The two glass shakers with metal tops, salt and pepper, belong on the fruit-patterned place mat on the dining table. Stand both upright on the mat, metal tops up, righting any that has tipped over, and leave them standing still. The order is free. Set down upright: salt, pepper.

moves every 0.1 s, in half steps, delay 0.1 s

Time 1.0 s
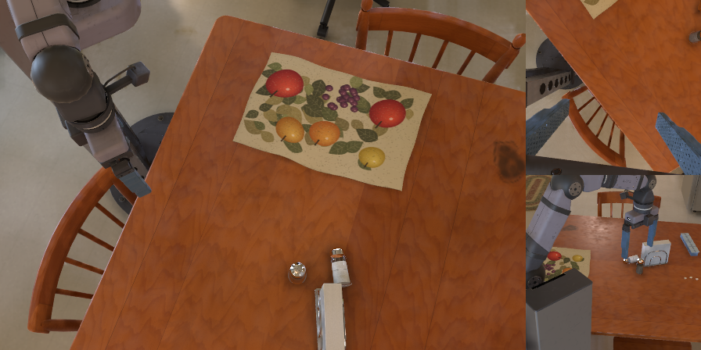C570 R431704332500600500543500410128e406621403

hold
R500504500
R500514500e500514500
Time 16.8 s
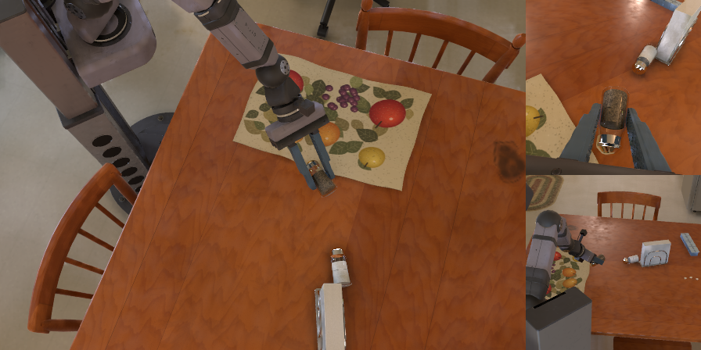C570 R520775344537567436413500450038e446673412

R495494525515504504500
R495496528516502506500
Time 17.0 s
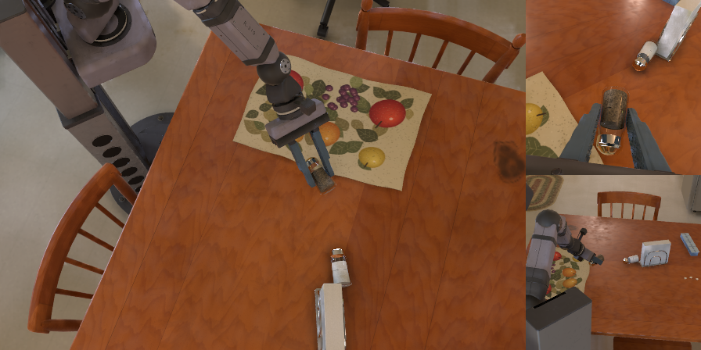C570 R520775346535571439413501451038e445672413

R493496529516502506500
R494496531518504505500
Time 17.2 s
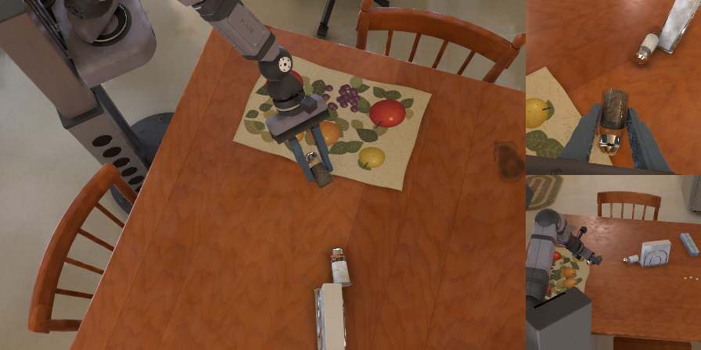C570 R519774349533575443412502452038e444670414

R492496532518504505500
R493496533521504505500
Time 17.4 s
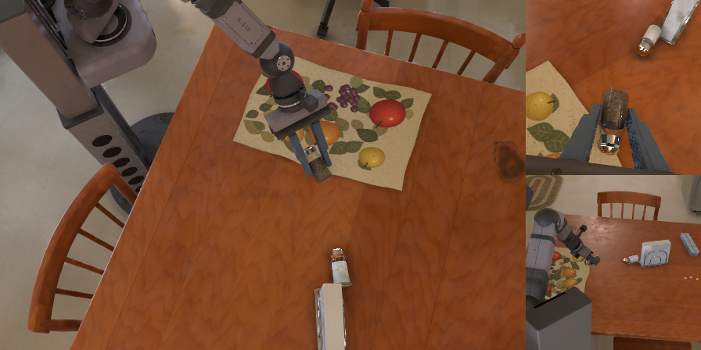C570 R518774352531579447411504454038e443669414

R491496537523504506500
R490496543526506509500
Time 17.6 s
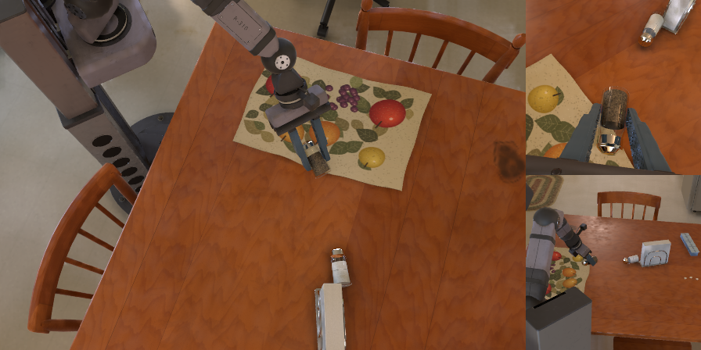C570 R518773356528583453411505456038e442668415

R489496551528506510500
R489494558533506509500
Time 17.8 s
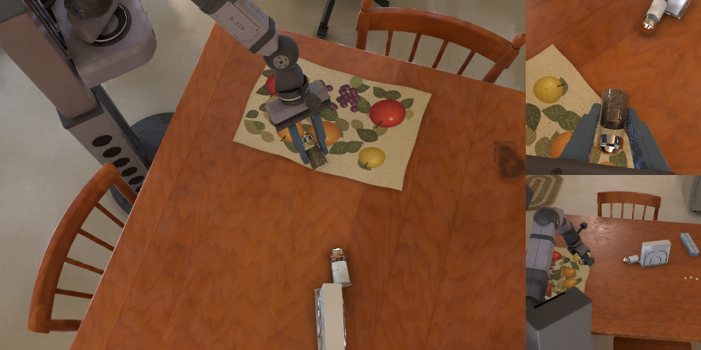C570 R516773360524588460409506458038e441668415

R487494559536508510500
R486494562537508511500
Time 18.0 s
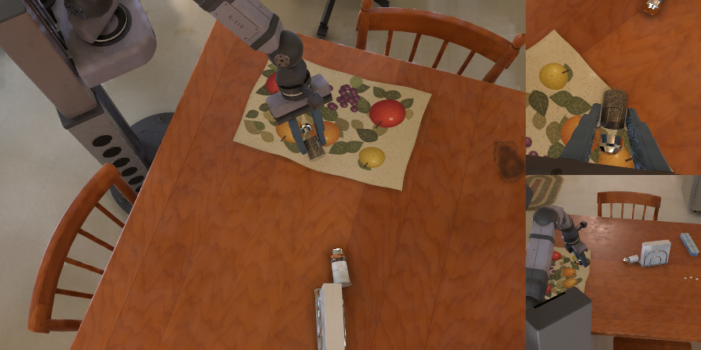C570 R515772367520593470408508461038e441667415

R488496564537506511500
R488498564537506511500
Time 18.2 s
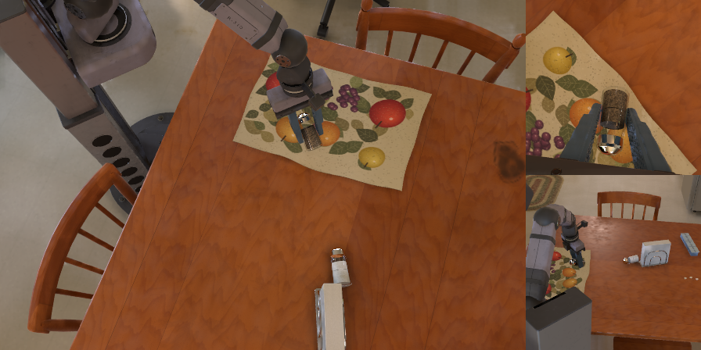C570 R514772374516597483407509465038e441668415

R486498562537508511500
R486498562534508511500
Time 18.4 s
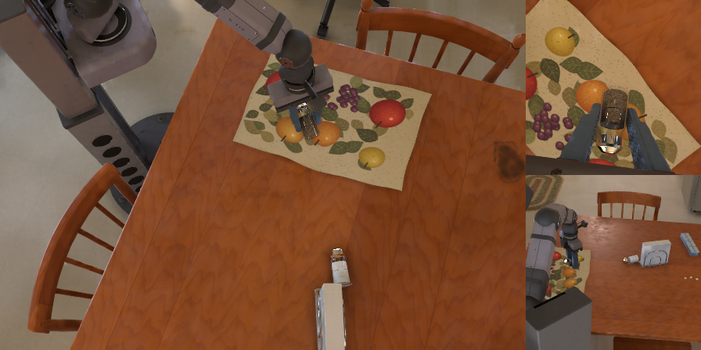C570 R512771381511599496406509468038e442669414

R486498562534508511500
R486500562537508511500
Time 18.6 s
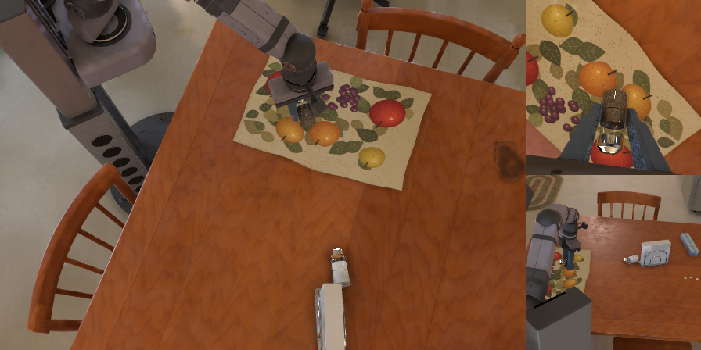C570 R511771388507599509404509472038e443670412

R488502561537508511500
R489502563534508511500
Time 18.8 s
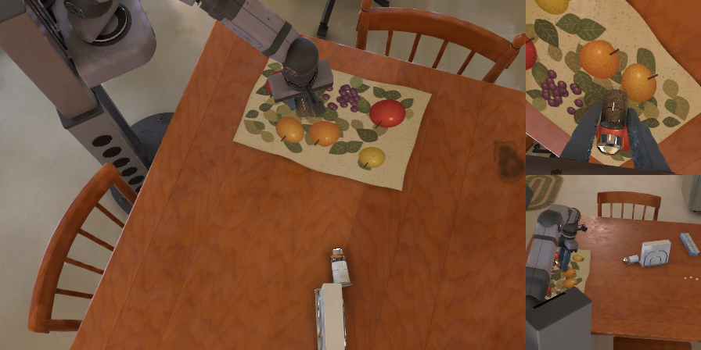C570 R510771395503597522403509476038e445673411

R489502563534508511500
R489506563536508510500
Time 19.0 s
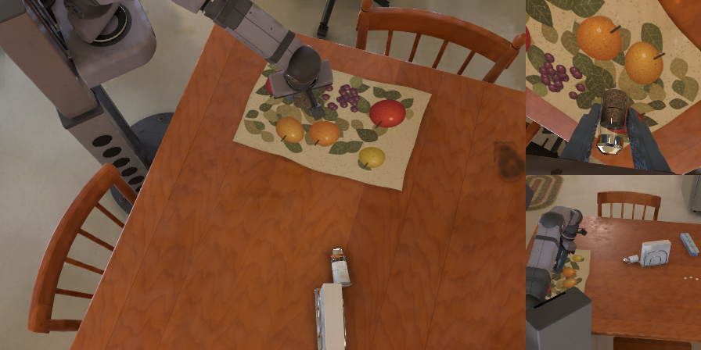C570 R508771402500594535402507480038e446675410

R489510558536506510500
R490514553534506511500
